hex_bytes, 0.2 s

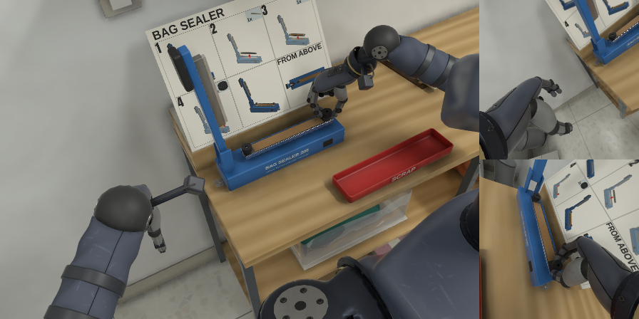R 131 720 777, 1 100 0, -95 1 30, 19, tips 15 31 124, 23 65 125, 6 65 125, -9 40 61, -21 39 55. L -236 626 409, 0 100 0, 41 0 -91, 70, tips 15 -4 125, 24 -89 126, 6 -89 125, -10 -40 66, -22 -39 60. Base. Camera 810, -9 74 66, 99 12 0

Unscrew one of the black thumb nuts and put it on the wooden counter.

7F77FE8008177FE2D5F648008008008008008008007F37F68017FE7E07FD80E7F0800800800800800800440800800800800800800800800800800800800800800800800800800
